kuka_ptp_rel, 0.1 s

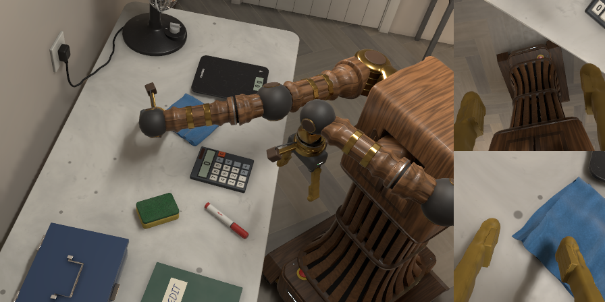R joints 99 -1 -57 34 12 -89 103, 542 -493 782, -43 -58 -69, -81 59 0, 61. L joints 120 1 86 75 119 95 -106, 426 -62 919, 0 0 -100, 0 -100 0, 100. Torso joints 166. Camera 1096 444 1965, -42 -48 -77, -82 56 10

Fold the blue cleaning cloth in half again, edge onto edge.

R: PTP_REL {A1 1.65, A2 1.08, A3 1.38, A4 1.06, A5 2.24, A6 0.61, A7 2.05}
R: GRIP(45.5)
L: PTP_REL {A1 -0.01, A2 0.11, A3 0.01, A4 0.10, A5 0.00, A6 -0.03, A7 0.00}
